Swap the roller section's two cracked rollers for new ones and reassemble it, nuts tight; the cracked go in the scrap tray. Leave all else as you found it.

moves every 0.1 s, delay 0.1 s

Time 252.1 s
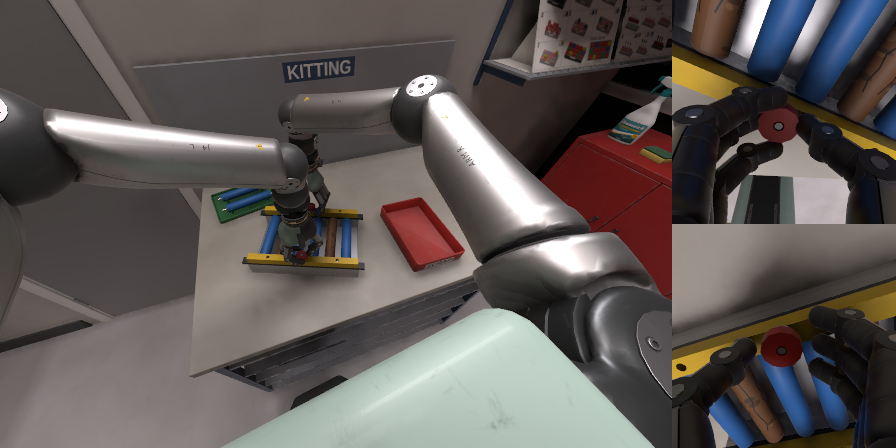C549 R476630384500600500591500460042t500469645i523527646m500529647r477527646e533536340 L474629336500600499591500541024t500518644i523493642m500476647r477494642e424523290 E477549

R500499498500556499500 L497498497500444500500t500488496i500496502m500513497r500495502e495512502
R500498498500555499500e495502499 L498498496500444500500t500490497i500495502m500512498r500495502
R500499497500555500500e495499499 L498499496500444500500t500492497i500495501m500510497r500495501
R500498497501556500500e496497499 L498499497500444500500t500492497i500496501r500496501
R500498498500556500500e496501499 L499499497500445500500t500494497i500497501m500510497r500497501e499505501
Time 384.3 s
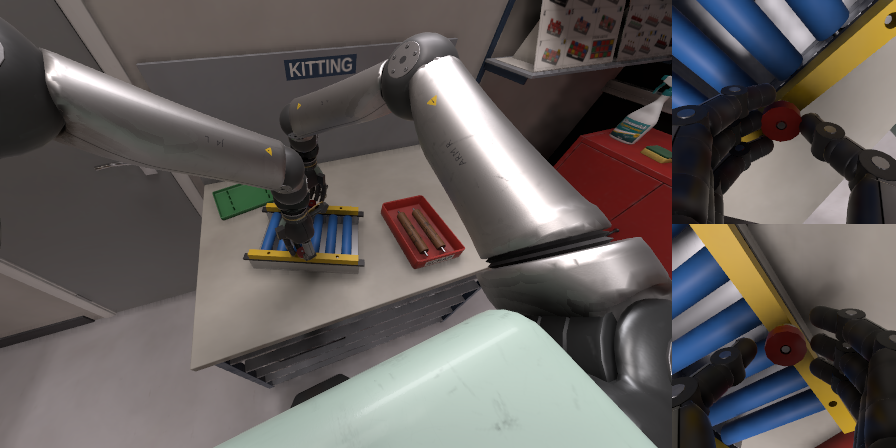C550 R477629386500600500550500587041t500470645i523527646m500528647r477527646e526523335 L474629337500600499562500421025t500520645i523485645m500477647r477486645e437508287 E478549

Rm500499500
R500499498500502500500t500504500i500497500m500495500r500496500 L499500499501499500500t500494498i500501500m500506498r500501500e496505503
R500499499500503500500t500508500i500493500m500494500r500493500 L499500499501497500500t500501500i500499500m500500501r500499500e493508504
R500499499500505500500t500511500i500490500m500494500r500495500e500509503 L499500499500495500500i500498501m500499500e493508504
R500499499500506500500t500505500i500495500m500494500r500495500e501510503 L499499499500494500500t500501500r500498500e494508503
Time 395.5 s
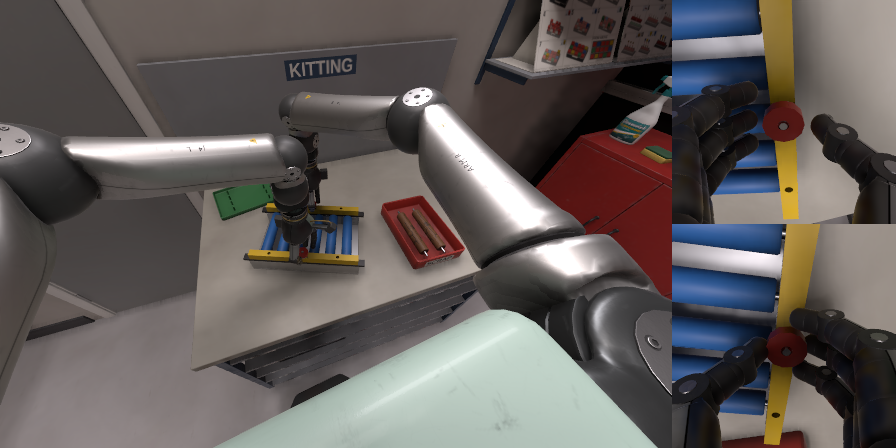C550 R477630386500600500487500599025t500480645i523513645m500522647r477513645e532540340 L474630338500600500480500402041t500530645i523472646m500472647r477473646e421532293 E478549

R500499500501498500500t500502500m500498500e494496498 L499499499500502500500t500494500i500505500m500506500r500505500
R500499500501496500500t500500499i500501500m500501500r500501500e495494498 L499499499500504500500t500491500i500509500m500509500r500509500
R500499499500494500500t500500499e494496498 L500500499500506500500t500493500i500504500m500505500r500504500
R501500499500491500500t500500499i500502500m500501500r500502500 L500500499500509500500i500504500m500501500r500504500
R501500499500483500500t500499500i500502500m500502500r500502500 L500499498500516500500i500501500m500502499r500500501
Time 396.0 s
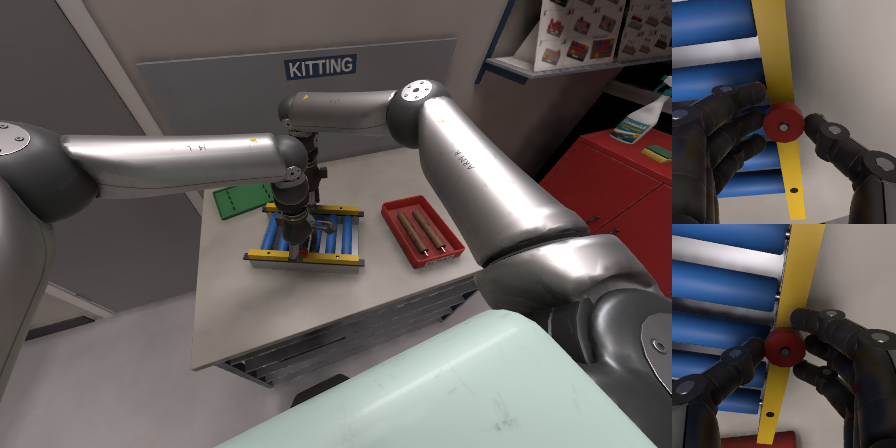C550 R477629386500600500480500598028t500477645i523514645m500523647r477513645e531537340 L474629338500600500473500404029t500524645i523478646m500477647r477479646e421532293 E478549

R501499499500473500500t500497500i500504500m500504500r500504500 L500499498500527500500t500485495i500507498m500510497r500507498e504491499
R500498499500459500500t500493500i500510501m500507500r500511501 L499499499500541500500t500473487i500514495m500518494r500513495
R500499499500448500500t500491499i500511501m500505499r500512501 L499499499500552500500t500471486i500514495m500518494r500514495
R500499498500445500500i500509501m500502499r500510501 L500498500500555499500t500471486i500512496m500521493r500512496e509485498
R500499498500444500500t500497500i500506501 L501498501500556499500t500475488i500506499r500506499
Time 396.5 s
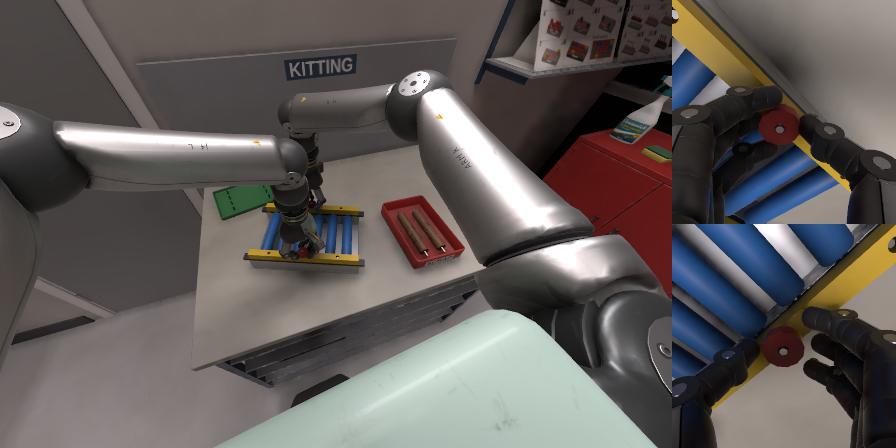C550 R477630387500600500420500561041t500471645i523524646m500529647r477524646e530534339 L474630337499600499417499445025t500519643i523491642m500476647r477491642e423527293 E478549

R501499499500444500500t500500501m500499500r500503501 L502498501501557500500t500478490i500501500r500502500
R501499499500444500500e497500499 L504498500501556500500t500482492i500497501m500518495r500498501e513483496
R501498499500444501500t500502500e499504501 L504498499500556500500t500485494i500495502m500516496r500496502e516483496
R502500498500445501500e498504501 L504498499500556500500t500487495i500495502m500515496r500495502e517486497
R502499498500444500500e497504500 L504498498500557500500t500489496i500495502m500517496r500495502e510493499
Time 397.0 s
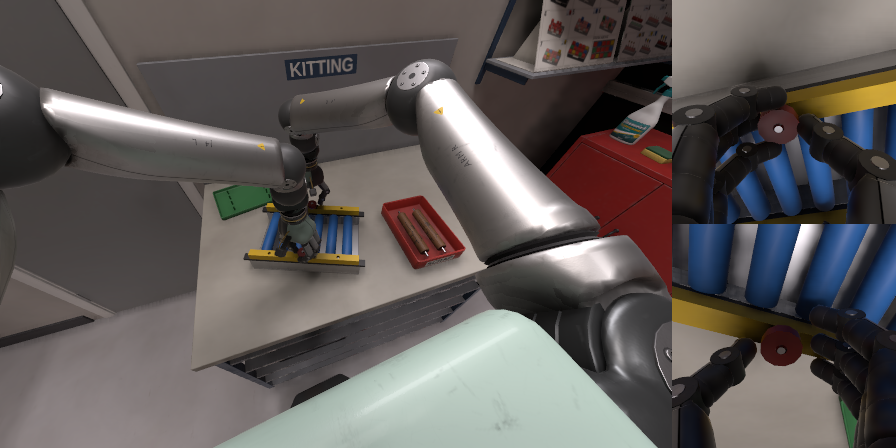C550 R477630386500600499409500460041t500470645i523528646m500528647r477528647e530530338 L473630337500600500411500545025t500519644i523492643m500476647r477492643e429517290 E478549

R501499498500444500500e495505500 L504498497500557500500t500490497m500515496e504499500
R500499498500445500500e495503499 L503499497500557500500t500490496i500497501e501502501
R500498498501444500500e495504499 L502499497500557500500t500489496m500512497e502502501
R500498498501443500500 L502499497500557500500t500489496r500499500e502501501
R500499498500444500500e494502499 L502499497500556500500e501502501
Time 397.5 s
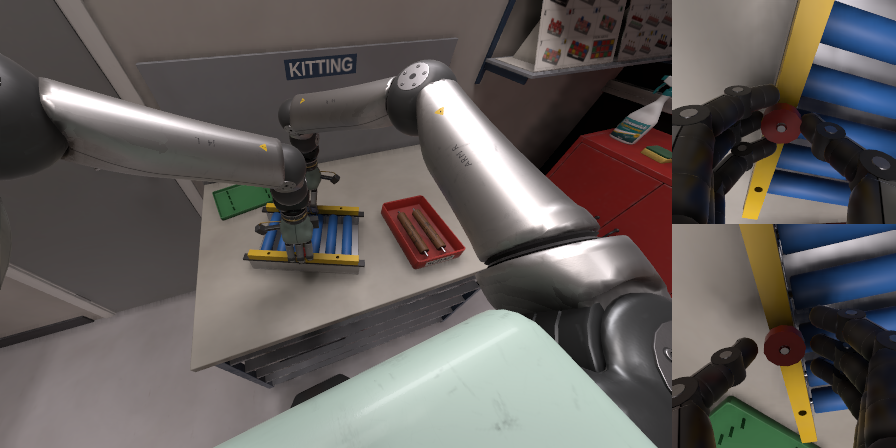C550 R477629386500600500491500400040t500470645i523528646m500528647r477528647e530531338 L474629338500600500497500600026t500521645i523487644m500477647r477488645e431515289 E478549

R500499498500444500500e495506500 L502499496500557500500e501502501
R500500498500444500500e496507501 L501499496500557500500e501502501
R500499498500444500500e496505500 L501499496499556500500e500502501
R500499498500444500500e496504500 L500499496499556500500e499503501
R500498498501445500500e496503500 L500499497500556500500e500501500
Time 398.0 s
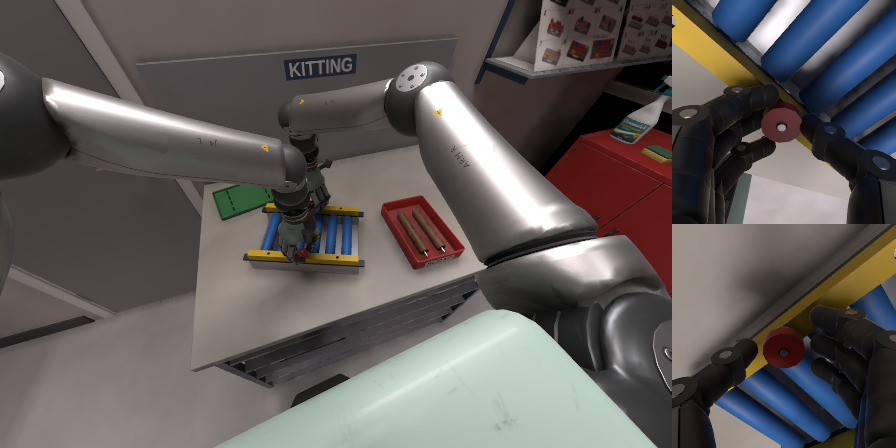C550 R477630386500600499584499445040t500470645i523528646m500528647r477528647e529531338 L474630337500600500587500550026t500521645i523487644m500478647r477487645e431515289 E478549

R500498498501444500500e496501499 L500499497500556499500e500501500
R500499498500444500500e496502499 L499499497500556500500e500502501
R499499498500445500500e496504500 L499500498500556500500i500501500m500513496r500501500
R500499498500445500500 L499500499500556500500e509493498
R501499499500451500500 L499499499500549500500
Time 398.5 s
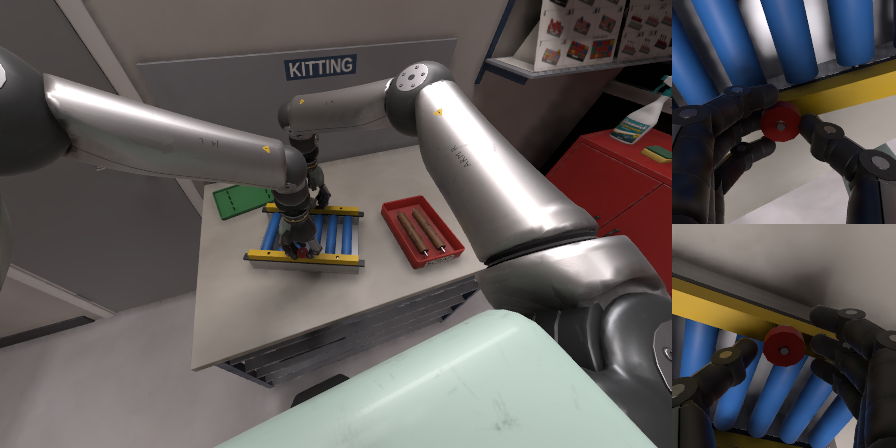C550 R477630386500600500589500546040t500470645i523528646m500528647r477528647e529531338 L475630337500600500585500448025t500520644i523487644m500477647r477487645e432514289 E478549

R500499498500472500500 L499499499500528500500t500490497
R499499498 Lt500491497i500499500m500512496
R499499499500499500500 L498499499500502499500r500499500
hold
Lm500513496
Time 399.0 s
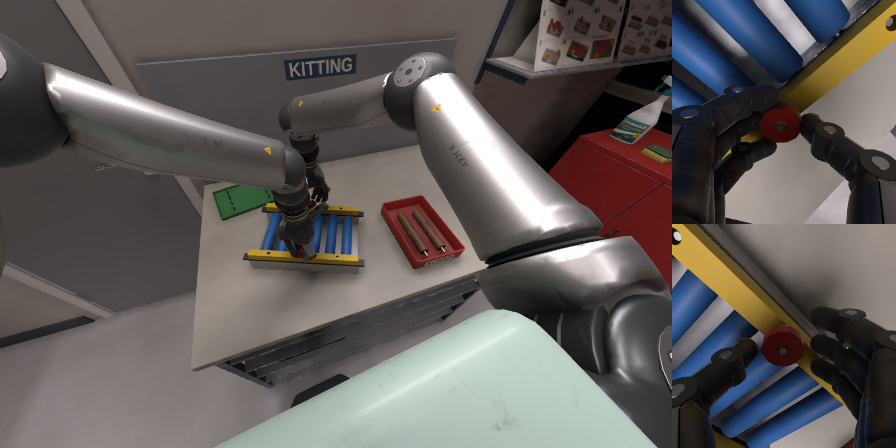C550 R477630387500600500567500574040t500470645i523528646m500528647r477528647e528528337 L474630337500600499562499422026t500520645i523487644m500477647r477488645e435511288 E478549

hold
Ri500499500m500499500r500499500
R500498498500502500500t500504500i500496500m500495500r500496500 Lt500496499m500506499
R499498498500503500500t500507500i500493500m500492500r500492500 L499498499t500501500m500499500
R499499498501504500500t500510500i500495500m500495500r500495500 Li500499500r500499500
R500499498501506500500t500505500i500495500m500494500r500495500 L499497499
R500499498500513500500t500499500i500495500m500499500r500495500 Lt500501500i500498500m500499500r500498500
